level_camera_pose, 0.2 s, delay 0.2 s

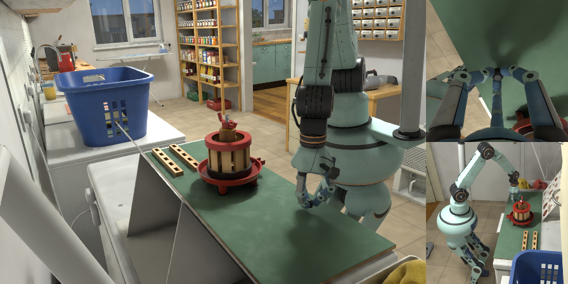R 217 429 713, 0 100 0, -96 0 28, 15, tips 0 -14 146, 14 7 146, -14 8 146. Base. Camera 473, -2 34 94, 100 6 0
R554607428500600500404500528015t500500500i500500500m500500500 B500500500

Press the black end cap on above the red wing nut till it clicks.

R546586436500600500404500528000t500515492i480489487m520489488
